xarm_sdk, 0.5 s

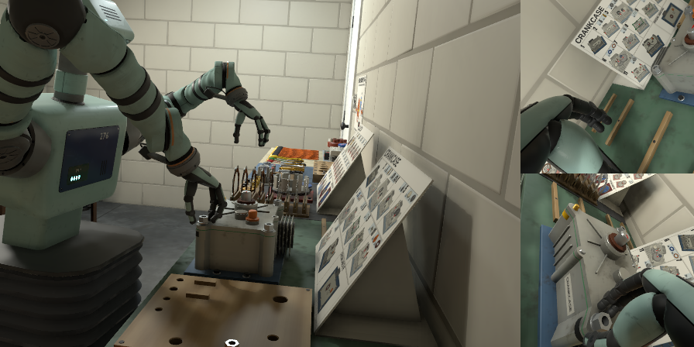R 395 -31 979, -1 -1 -100, 61 79 -1, 28, tips 13 19 105, 18 59 106, 3 60 105. L 365 360 1093, 1 0 -100, -98 19 -1, 66, tips 13 0 105, 20 -79 106, 5 -78 105. Camera 741 -872 1241, -26 95 -18, 96 28 6
right.set_servo_cartesian([394.9, -31.5, 978.6, -179.3, 0.1, 142.5])
right.set_gripper_position(292)
right.move_thumb(12.7, 19.5, 104.8)
right.move_index(18.2, 59.3, 105.8)
right.move_middle(3.3, 60.1, 105.4)
left.set_servo_cartesian([364.7, 360.3, 1093.0, -179.7, -0.1, -101.2])
left.set_gripper_position(697)
left.move_thumb(12.8, 0.0, 104.7)
left.move_index(19.9, -78.8, 105.7)
left.move_middle(5.1, -78.5, 105.1)

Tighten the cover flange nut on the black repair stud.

right.set_servo_cartesian([397.5, -32.6, 979.5, -179.8, 0.3, 183.2])
right.set_gripper_position(290)
right.move_thumb(12.9, 19.6, 104.8)
right.move_index(18.2, 59.4, 105.8)
right.move_middle(3.4, 60.6, 105.1)
left.set_servo_cartesian([364.9, 360.9, 1092.8, -179.7, 0.0, -101.2])
left.set_gripper_position(698)
left.move_thumb(13.0, 0.5, 104.8)
left.move_index(19.9, -78.9, 105.7)
left.move_middle(5.9, -78.6, 105.2)
